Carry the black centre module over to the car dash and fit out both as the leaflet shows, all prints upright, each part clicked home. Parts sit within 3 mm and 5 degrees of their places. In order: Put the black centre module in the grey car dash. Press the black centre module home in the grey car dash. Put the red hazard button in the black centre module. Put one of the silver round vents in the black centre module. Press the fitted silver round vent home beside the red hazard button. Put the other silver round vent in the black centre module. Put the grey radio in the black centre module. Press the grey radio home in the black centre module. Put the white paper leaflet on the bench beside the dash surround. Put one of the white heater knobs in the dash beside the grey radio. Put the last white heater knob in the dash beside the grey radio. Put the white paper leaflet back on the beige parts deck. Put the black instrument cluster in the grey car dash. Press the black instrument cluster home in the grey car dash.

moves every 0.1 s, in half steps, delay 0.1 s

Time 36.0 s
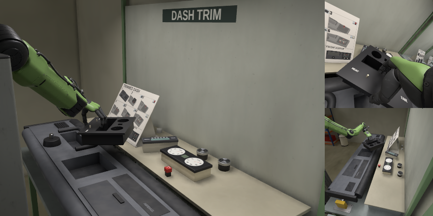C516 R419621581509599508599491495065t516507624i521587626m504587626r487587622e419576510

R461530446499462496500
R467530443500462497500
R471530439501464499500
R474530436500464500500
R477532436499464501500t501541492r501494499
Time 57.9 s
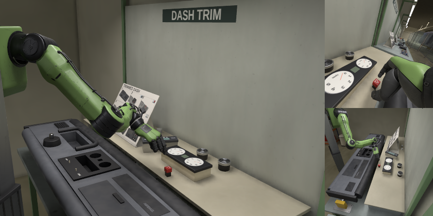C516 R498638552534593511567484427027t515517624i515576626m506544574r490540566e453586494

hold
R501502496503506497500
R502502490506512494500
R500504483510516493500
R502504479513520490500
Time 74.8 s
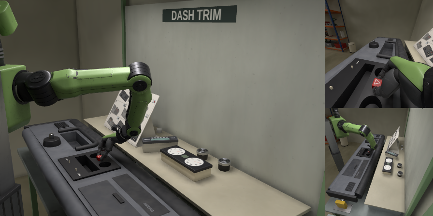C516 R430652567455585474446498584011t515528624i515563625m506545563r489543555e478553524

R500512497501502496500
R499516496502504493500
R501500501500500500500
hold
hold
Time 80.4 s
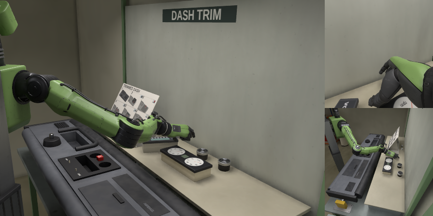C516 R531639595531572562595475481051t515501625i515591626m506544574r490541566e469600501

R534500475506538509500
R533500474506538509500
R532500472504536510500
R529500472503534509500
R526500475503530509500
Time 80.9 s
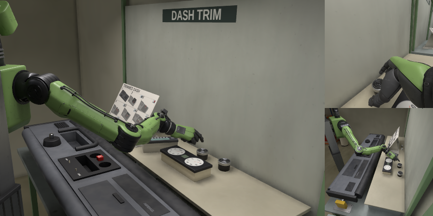C516 R539640588544572553586484451051t515501625i515591626m506544574r490541566e467605507

R520500478503526509500
R513500482503520506500
R509500486501514504500
R506498492500508503500
R503498497
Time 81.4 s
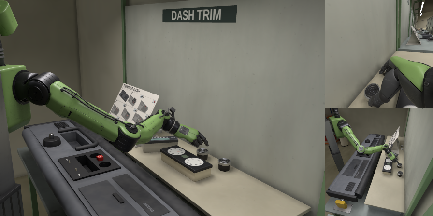C516 R545641583550574544574491433051t515501625i515591626m506544574r490541566e466607514

R501500499500502500500
hold
hold
hold
R504512504500498503500
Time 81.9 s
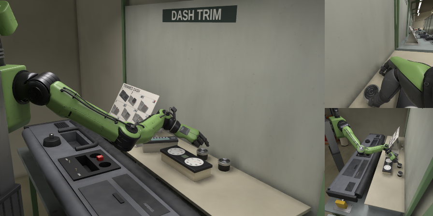C516 R545641583550575544573491432051t515501625i515591626m506544574r490541566e466607514

R510526510503496506500
R515536516504496507500
R515538516504496507500
R514536514504496507500
R511532514503496506500
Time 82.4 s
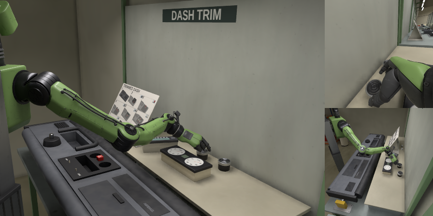C516 R549650586544576548576497435051t515501625i515591626m506544574r490541566e464610520

R508522509501498504500
R506512506501498501500
R503504503
R500502500500500500500
hold
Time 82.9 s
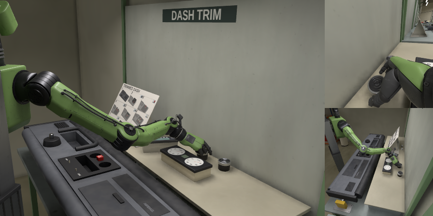C516 R550653588541577549577500436051t515501625i515591626m506544574r490541566e463611523

hold
Rt500507500i500493500
Rt500511500i500490500
Rt500510500i500490500
Rt500510500i500490500
Rt500498500i500500499
Rt501506499i501493499m500500499r500500499
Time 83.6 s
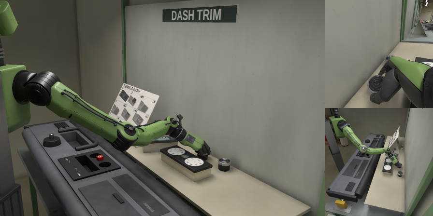C516 R550653588541577549577500436036t515511625i515581626m506544574r490541566e463611523

Rt501514498i501486498m500500497r500500497
Rt501521498i502481498
Rt501519498m500500497r500500497
Rt501522497i502478497m500500497r500500497
Rm500500497
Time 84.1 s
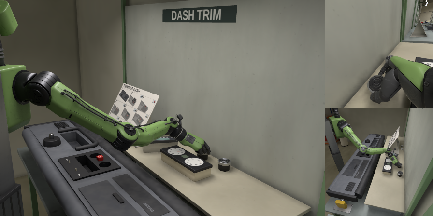C516 R550653588541577549577500436035t515512624i515580626m506544570r490541561e463611523

Rm500500497r500500497
Rm500500497
R500494500m500500497r500501497
R500482500e499482501
R500466500m500500497r500501498e499466501
R497458500e500458500
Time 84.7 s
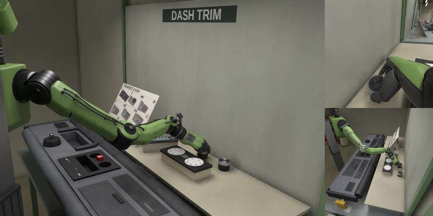C516 R550649588541577549577500436035t515512624i515580626m506544565r490542557e463607523

R497462500e500460500
R499474499m500501499r500501499e499472501
hold
hold
hold
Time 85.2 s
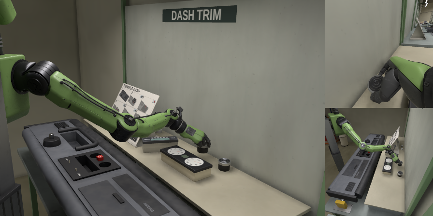C516 R550644588541577549577500436035t515512624i515580626m506545563r490543556e463601523

hold
hold
R483488511503496497500
R466476522503492494500
R446464527506488492500
R429456530507484490500
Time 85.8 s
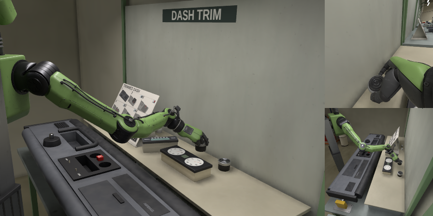C516 R545641591541575552579499439035t515512624i515580626m506545563r490543556e463602519

R415458530507480490500
R406462524506478492500
R401472513502476493500
R397482503500474494500
R394490494496474496500
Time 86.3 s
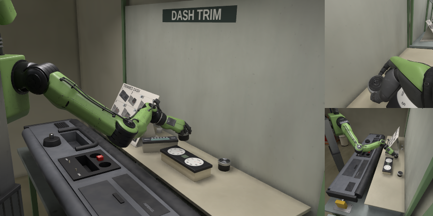C516 R524631596537569562588494453035t515512624i515580626m506545563r490543556e464600507

R394498486492474497500
R394508480489472500500
R397514477487470501500
R398516479489468503500
R398518481489466505500
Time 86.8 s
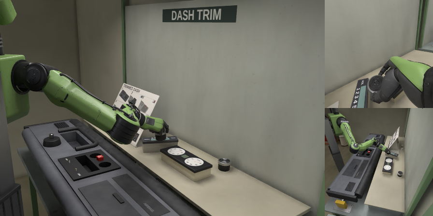C516 R493631591521574564597489480035t515512624i515580626m506545563r490543556e468589492

R403518489490464507500
R407516496493462507500
R412514499494462508500
R418512499497462508500
R425508500497462508500
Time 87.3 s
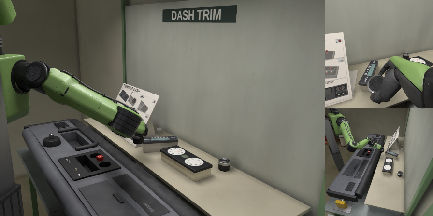C516 R470634590499578562599494510035t515512624i515580626m506545563r490543556e469584489

R429506502497462506500
R433504503499462504500
R438502502499462504500
R442502501499462504500
R445502501500462503500
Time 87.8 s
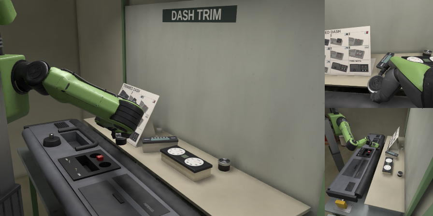C516 R449635590472579555589499546035t515512624i515580626m506545563r490543556e472576489

R449502499500462500500
R451504495500462500500
R453506492500462500500
R456510489501462501500
R461514485501462501500
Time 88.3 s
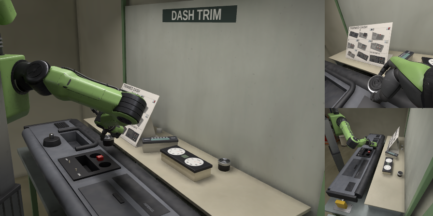C516 R435637588455579542567500574035t515512624i515580626m506545563r490543556e474572490

R464516480500462503500
R468516478500464503500
R474516476501468501500
R478514477501474501500
R483512480500480503500
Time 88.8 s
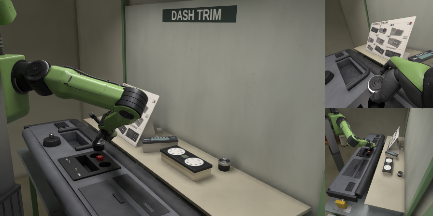C516 R426641583443578527543500590035t515512624i515580626m506545563r490543556e474569491

R490508487500486503500
R494504491501492501500
R499502496
hold
hold
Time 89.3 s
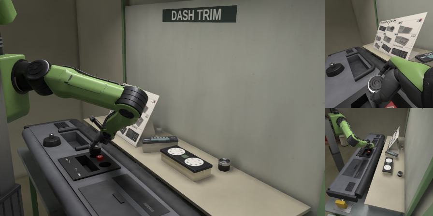C516 R423643579439577521532499595035t515512624i515580626m506545563r490543556e474568490

R499500501
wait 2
R499502499500502500500
R499506496499504499500
R499506496499506499500
hold
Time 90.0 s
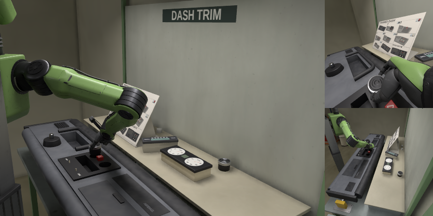C516 R423643578440577522534500594035t515512624i515580626m506545563r490543556e474569489

hold
R500500500
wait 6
R500500500
R500502500
R500504500
R500506500
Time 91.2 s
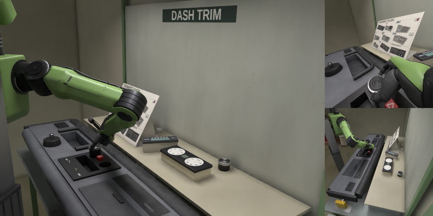C516 R423644578440577523535500594035t515512624i515580626m506545563r490543556e474570489

R500506500
R499506501
R499506501
R500508500
R500508500
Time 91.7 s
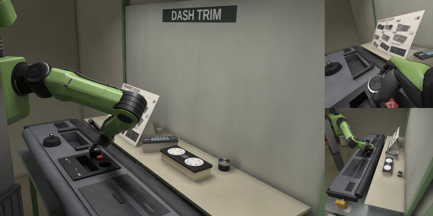C516 R423646578440577523535500594035t515512624i515580626m506545563r490543556e474572489

R499510499
R499510499
R500510500
R499510501
R499510501
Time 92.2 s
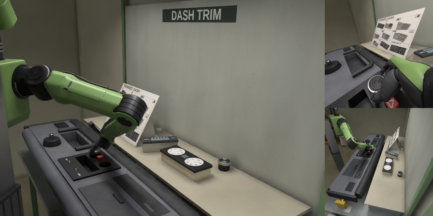C516 R423649578440577523535500594035t515512624i515580626m506545563r490543556e474575489

R500508500
R500508500e500508500
R500508500e500510500
R499508501e500508500
R499506501e500506500
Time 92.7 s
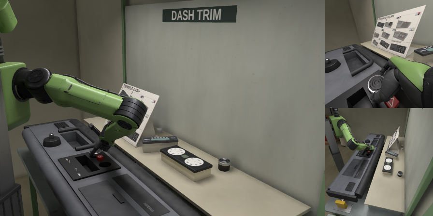C516 R423651578440577523535500594035t515512624i515580626m506545563r490543556e474577489

R500506500
hold
R500502500
hold
R499502501
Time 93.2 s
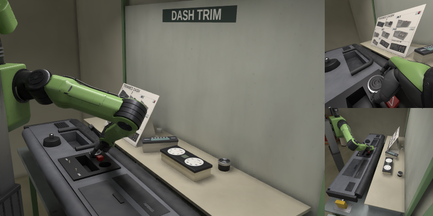C516 R423652578440577523535500594035t515512624i515580626m506545563r490543556e474578489

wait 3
Rt501515498i501485498
Rt500504500i500496500
Rt500499500i500501500
Rt500498500i500502500
Rt500497500i500503500
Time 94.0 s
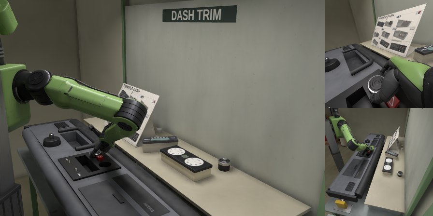C516 R423652578440577523535500594038t515510625i515582626m506545563r490543556e474578489

Rt500496500i500505500m500500501r500500501
Rt500496500i500505500m500499505r500498505
Rm500500506r500499505
R500498500t501499500m500500506r500499505
R497492503494500500500m500500506r500499505
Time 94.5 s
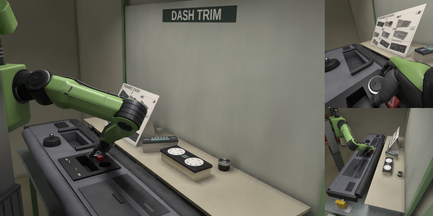C516 R423652578440577523535500594045t515506625i514587626m506544568r490541560e474578489

R496488504492500497500m500499505r500499505
R494488506493500496500
R496490504494502494500
R499494501m500500501
hold
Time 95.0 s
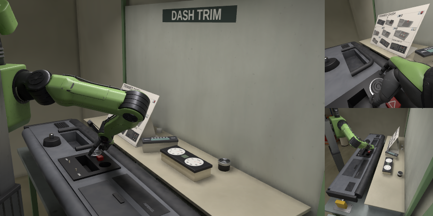C516 R422650579443580519536504593045t516506625i514587626m506543574r490540566e476572495

hold
Rt500504500i501496500
Rt500511500i501489500
Rt499511500i500489500
Rt500510500i500489500
Rt500509500i500494500
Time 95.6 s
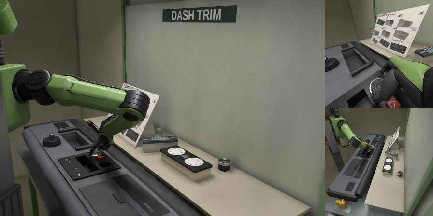C516 R423650579443580519536504593030t515515625i515577626m506543574r490540566e476572495

Rt500507500i500494500
Rt500503499i500493499m500500499
Rt500501500i500498500m500501500
Rt500504499i500493499m500500499
R500502497501500501500t501511498i502487497m500500497r500500497
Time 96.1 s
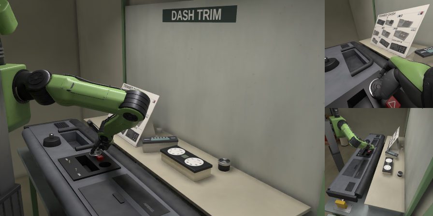C516 R423650579443580519536504593019t515523624i515571626m506544574r490540566e476572495

R501506496504500501500t501516496i502481495
R500508494507500502500t500497501i500499500m500500502r500500501
R500510492507502502500i499500500m500500502
R502510490506502500500t499488503m500500502
R503514492506502500500t497487503m500500501
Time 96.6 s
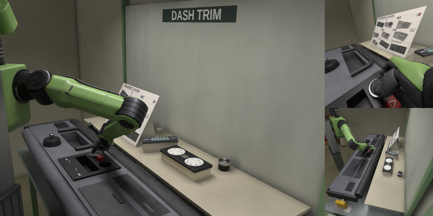C516 R423651579442578524537499593010t519533623i516571626m507543574r490540566e474578489

R503518494506504500500t495486502
R501500501500500500500t494484502i499498499 B500500500
Rt492483502
Rt491486502i499497500
hold
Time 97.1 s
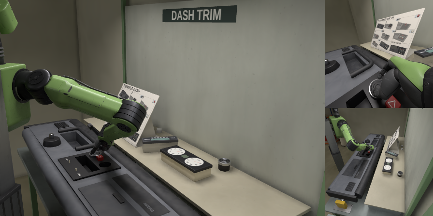C516 R423650580442577525537498593019t517523624i515570625m507543574r490540566e473579488

Rt492491501i500500501
R499506496i501500500
Rt492491500
R499500499499502496500t491481499i500508499
R500492503496506487500t491470498i500517500
R507482510495510480500t492464496i500520500
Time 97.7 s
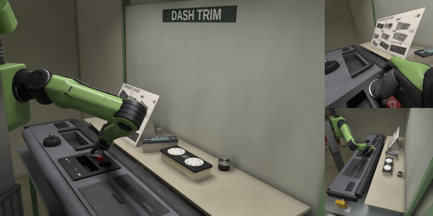C516 R423650580443579524537498593028t514516625i515574625m507543574r490540566e474577490

R515472513493516476500t500483498i500514500
R528470515493522476500t505503501
R542474515496526476500t506511502
R554478512499530476500t504509502
R561482508500532477500
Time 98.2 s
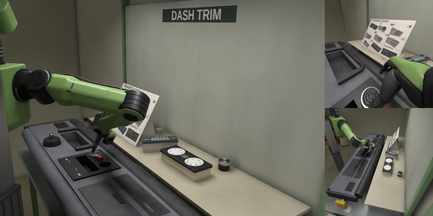C516 R430644583464589527551495586055t513497624i515592625m507543574r490540566e477572496

R565486507500534480500t501502500
R569488505500534483500e500502503
R573488504503534483500
R576490501503536483500
R578490497503536486500
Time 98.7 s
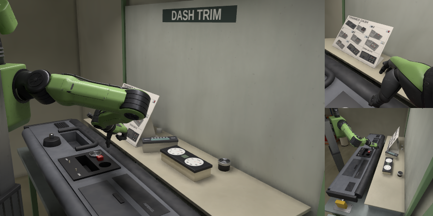C516 R451640585492593536575482564051t515502624i515592625m507543574r490540566e476574495

R581490497504536487500
R582492498504536487500
R582492496506536489500
R584492491507536490500
R585492490507538490500
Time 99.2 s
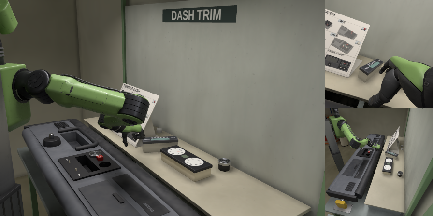C516 R473638584515591539589471535051t515502624i515592625m507543574r490540566e476576495

R585492490507538490500
R585492490509536492500
R585490487510536493500
R586490486510538493500
R587492483511538495500
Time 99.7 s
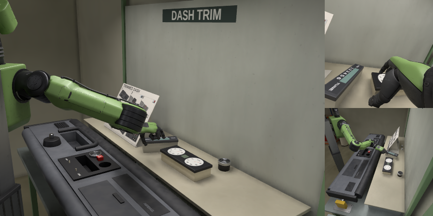C516 R494637581532587537593464505051t515502624i515592625m507543574r490540566e473584493

R587494480513536496500
R589496477513536496500
R588498476513536496500
R588498473514536497500
R588500473516536499500
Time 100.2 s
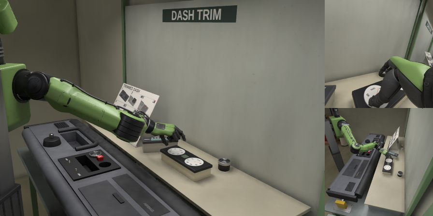C516 R518636576547582533587462469051t515502624i515592625m507543574r490540566e471592495

R588502470516536499500
R590504466517534500500
R590506463517534500500
R588508462518534502500
R583508459518532502500
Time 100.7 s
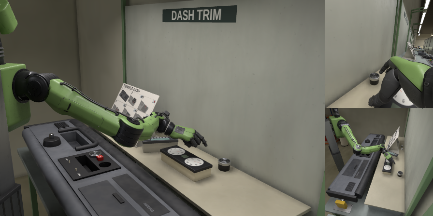C516 R543638568556578528572470438051t515502624i515592625m507543574r490540566e470598502

R576508460518528502500
R563508464517524503500
R549506470516518502500
R534502478511512500500
R520500486507508499500
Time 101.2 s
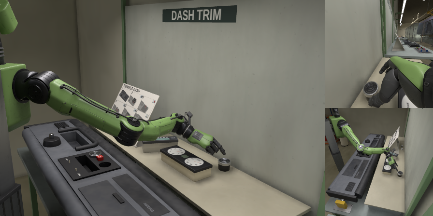C516 R562641558560575526555484418051t515502624i515592625m507543574r490540566e469601512

R509498492
R503500494
hold
R500498500500500500500
hold
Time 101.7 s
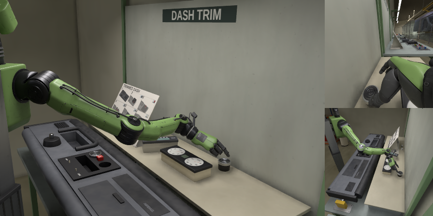C516 R565641556561574526552486416051t515502624i515592625m507543574r490540566e469600513

hold
R501502501
R508516506504498504500
R515530510506496509500
R520536512507494510500
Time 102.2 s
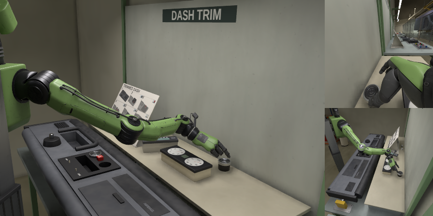C516 R566643557559575528554489416051t515502624i515592625m507543574r490540566e469601515

R520538512508492509500
R517534512508492506500
R514530509508492506500
R508520506
R504512504504498501500
